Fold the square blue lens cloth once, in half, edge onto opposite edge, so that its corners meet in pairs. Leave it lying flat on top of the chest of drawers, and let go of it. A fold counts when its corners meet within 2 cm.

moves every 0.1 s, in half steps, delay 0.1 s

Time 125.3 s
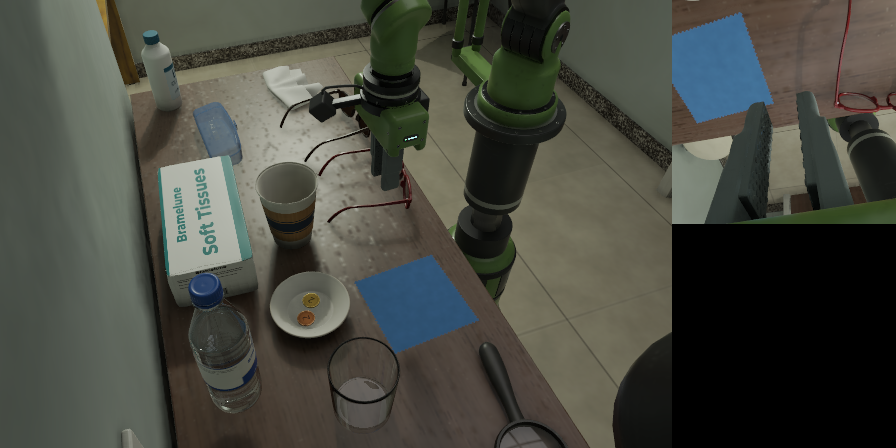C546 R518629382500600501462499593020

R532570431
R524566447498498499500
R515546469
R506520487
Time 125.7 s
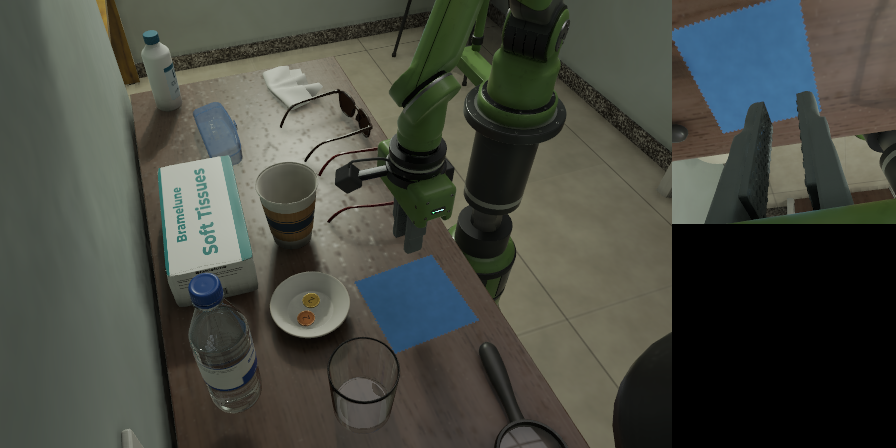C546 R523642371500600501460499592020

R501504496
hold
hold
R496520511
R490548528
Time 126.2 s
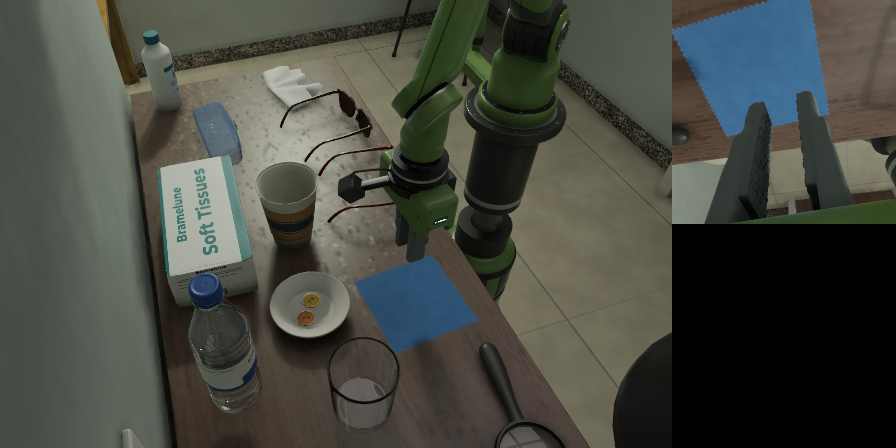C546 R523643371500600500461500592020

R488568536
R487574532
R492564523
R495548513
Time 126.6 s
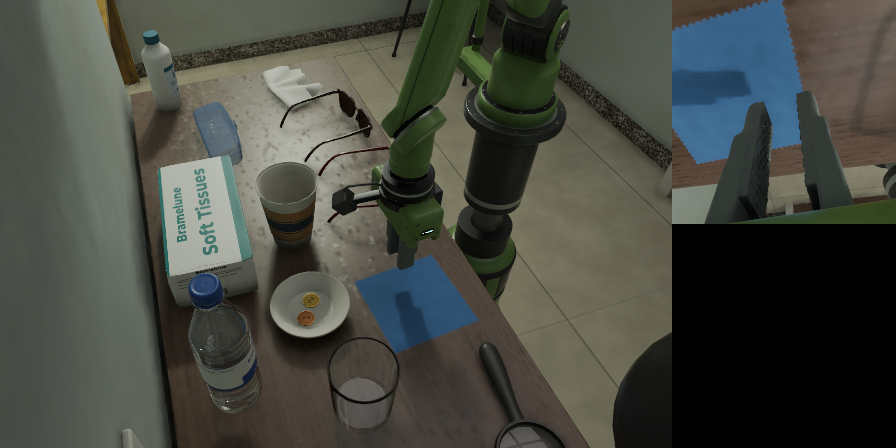C546 R521657377500600500461500592020

R498530506
R499520502
R500512500
R500506500
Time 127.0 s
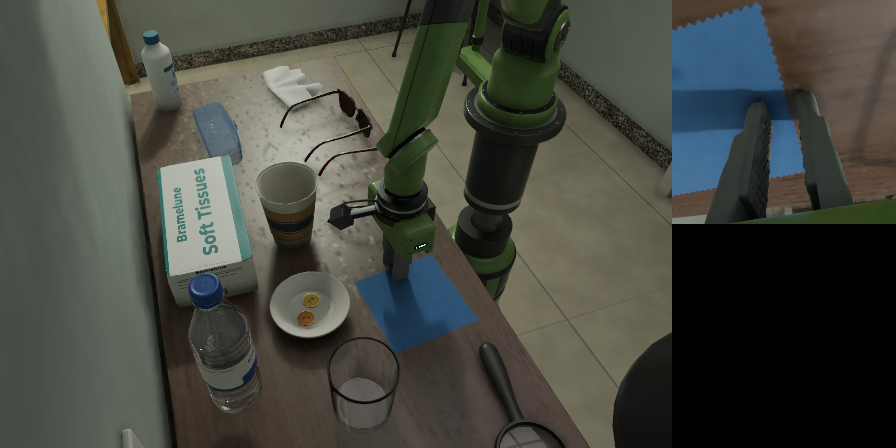C546 R520663378500600500461500592019

hold
hold
R500508500500500500481
R500510500
hold
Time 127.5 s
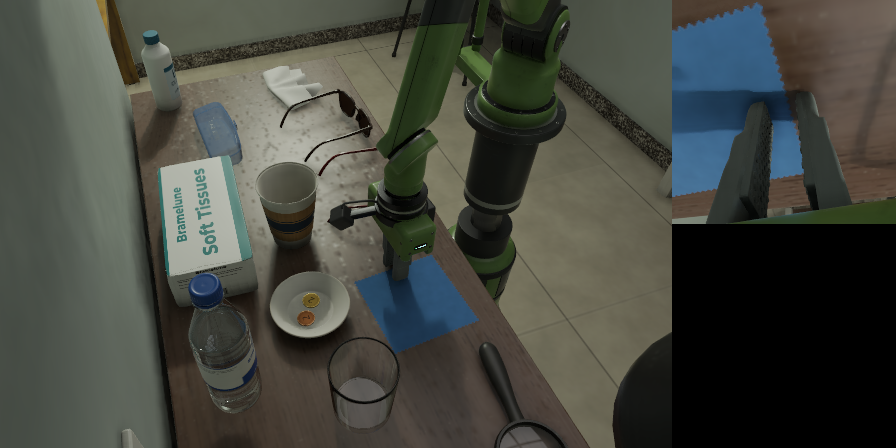C546 R520663378500600499461501592017

hold
R499504502502500501500
hold
hold
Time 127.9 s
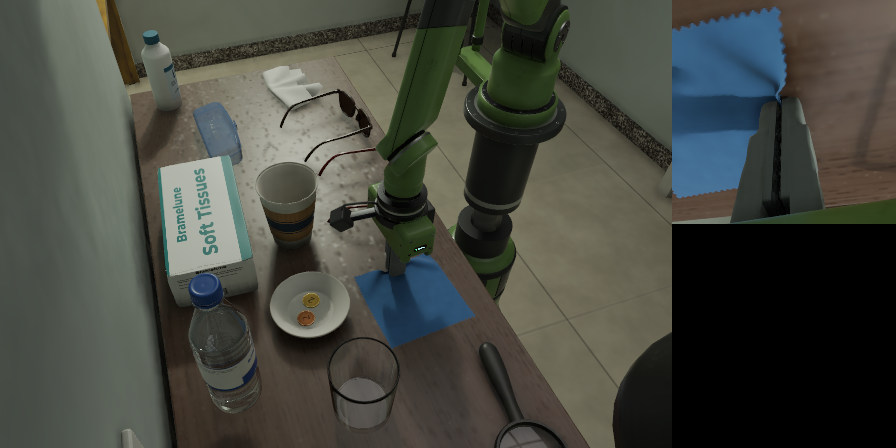C546 R520664378500600500461500592001

hold
R500488500508500503500
R503472499513500505500
R503460491518500508500
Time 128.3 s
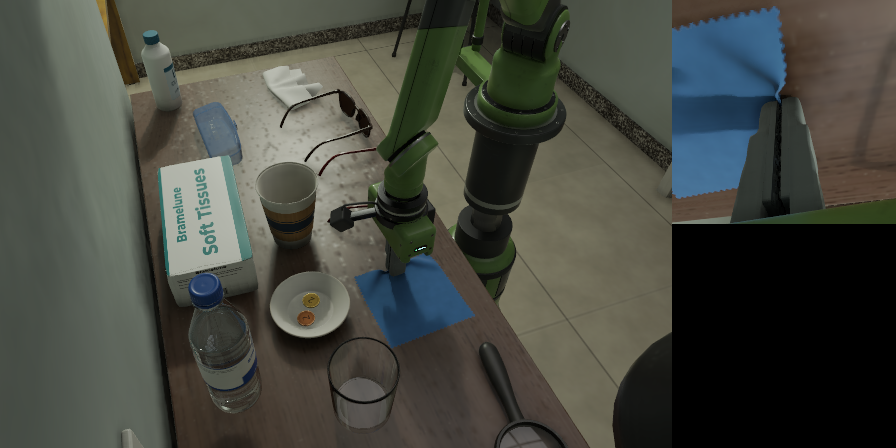C546 R520662378499600503461497592001

R506456483520500509500
R511458474524500510500
R516464465526500511500
R519476456528500512500
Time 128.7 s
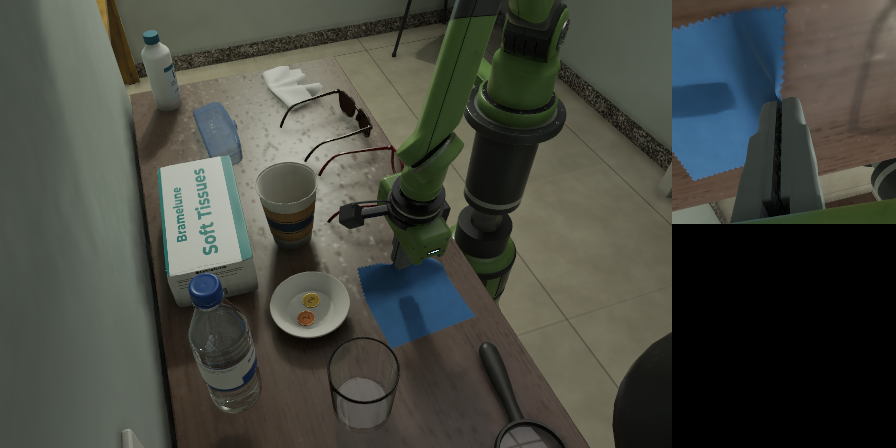C546 R522653374492598518461480590001

R521486452528500512500
R521500452526500511500
R520512454526500511500
R518524460525500508500
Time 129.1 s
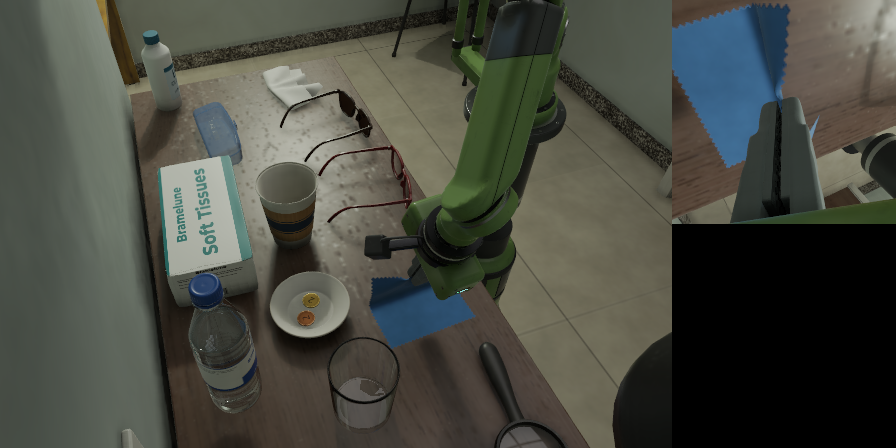C546 R527651364484592537464460584001

R513532468523500508500
R510534478518500508500
R507530485515500507500
R503516492
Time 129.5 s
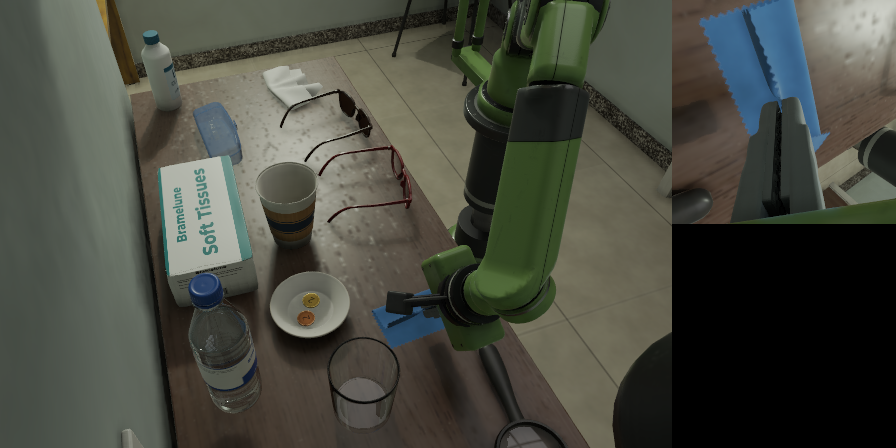C546 R529657358478583551467445577001

R501506498504500501500
hold
hold
hold
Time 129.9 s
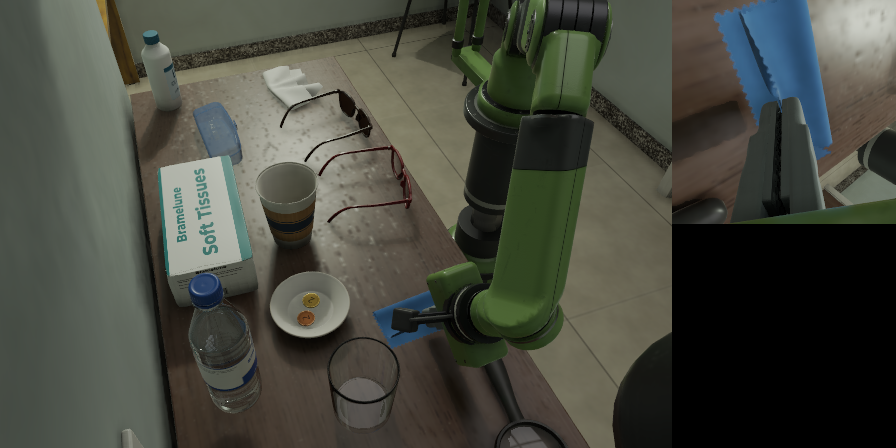C546 R530659357477582553468443575001

hold
hold
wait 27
R500500500500500500514
hold
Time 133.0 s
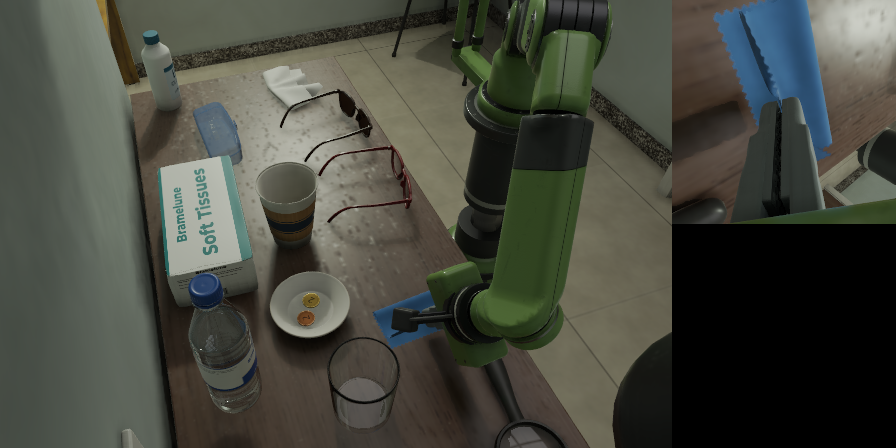C546 R530659357477582553468443575002

hold
hold
hold
R502498494
R504494489
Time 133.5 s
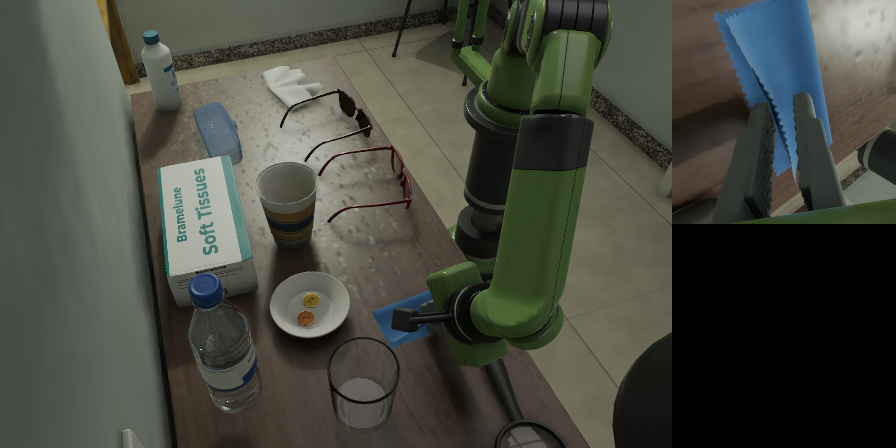C546 R530659357477582553468443575016

R509486480498500499500
R512478472494500498500
R513464468489500494500
R512448470482500492500
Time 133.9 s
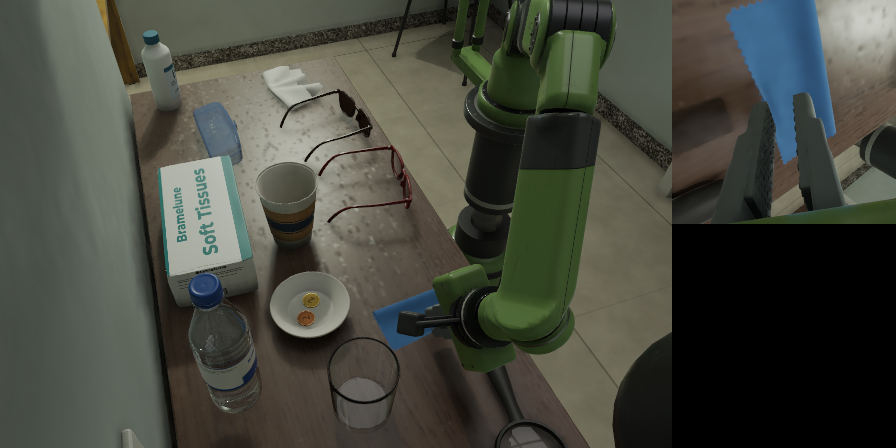C546 R531655353478583551467445577016

R510432476476500490500
R508424484474500489500
R504430489476500490500
R502442494480500491500
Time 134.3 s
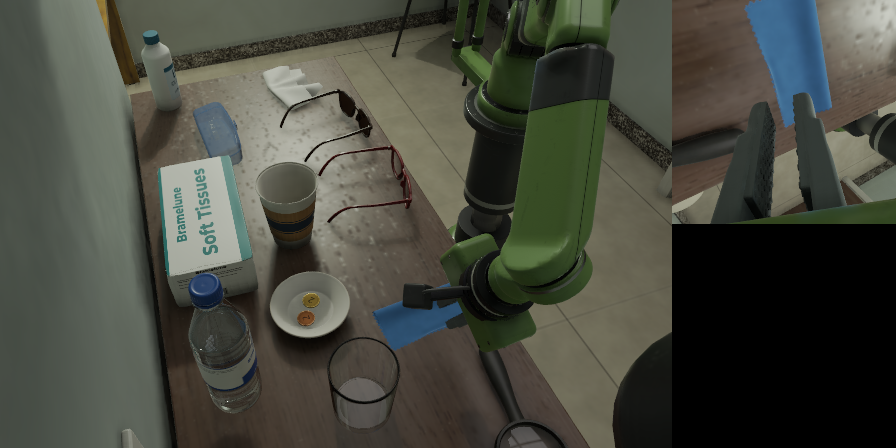C546 R534641348485592536464461585016

R501462498485500493500
hold
R500498500
hold
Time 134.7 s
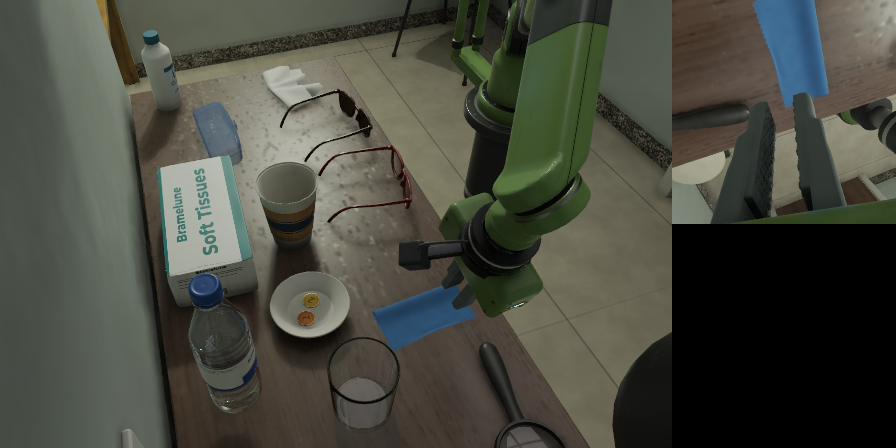C546 R534634348489595527462470588016

hold
hold
hold
hold
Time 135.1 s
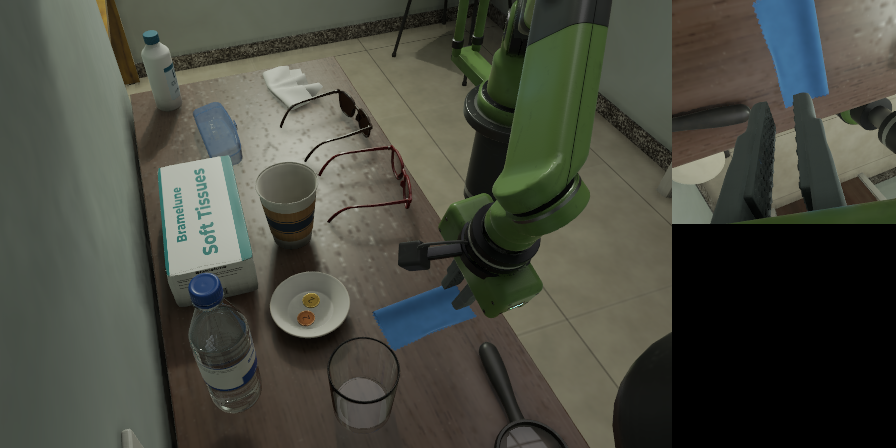C546 R534634347489595528462470588016

hold
hold
hold
